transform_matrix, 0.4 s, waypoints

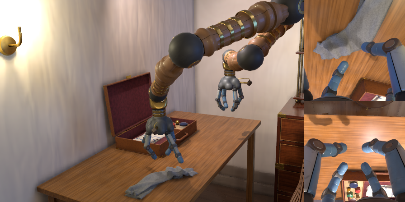R 381 -240 978, 0 0 -100, 78 62 0, 52, tips 0 -36 179, 36 0 179, 0 36 179, -36 0 179. L 582 299 894, 0 0 -100, 55 83 0, 49, tips 0 35 179, 146 0 158, 0 -34 179, -146 0 158. Base. Camera 44 1550 1484, 40 -88 -25, -91 -40 -5
right matrix: -0.620 0.784 0.000 0.381 0.784 0.620 -0.002 -0.240 -0.002 -0.001 -1.000 0.978; gripper: 0.052; thumb: 0.000 -0.036 0.179; index: 0.036 0.000 0.179; middle: 0.000 0.036 0.179; ring: -0.036 0.000 0.179
left matrix: -0.835 0.550 -0.004 0.582 0.550 0.835 0.002 0.299 0.005 0.000 -1.000 0.894; gripper: 0.049; thumb: 0.000 0.035 0.179; index: 0.146 0.000 0.158; middle: 0.000 -0.034 0.179; ring: -0.146 0.000 0.158
base: 0.000 0.000 0.000

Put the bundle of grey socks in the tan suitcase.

right matrix: -0.619 0.785 0.001 0.381 0.785 0.619 -0.002 -0.240 -0.003 0.000 -1.000 0.979
left matrix: -0.756 0.655 0.005 0.570 0.655 0.756 -0.003 0.296 -0.006 0.001 -1.000 0.807; gripper: 0.050; thumb: 0.000 0.036 0.179; middle: 0.000 -0.035 0.179
